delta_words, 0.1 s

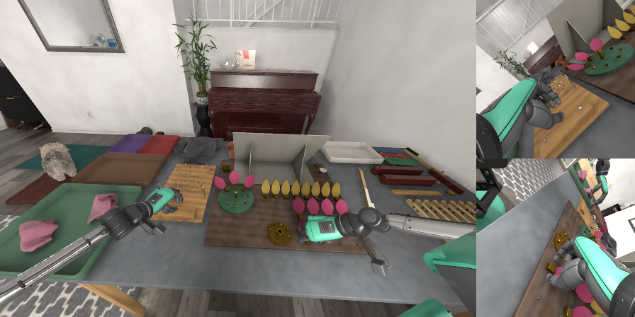R 257 558 276, 2 97 26, -100 0 6, 18, tips 15 24 125, 15 70 125, 6 43 74, -10 40 66, -21 39 59. L -227 512 386, 14 91 40, -31 42 -85, 15, tips 15 -31 125, 21 -62 126, 4 -62 126, -12 -62 122, -28 -65 109. Base. Camera 592, 1 60 80, 100 -2 0

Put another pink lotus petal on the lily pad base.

R down 3 open 1t500500500i500500500m500500500r500500500l500500500 L right 0 close 1t500500500i500500500m500500500 B500500500
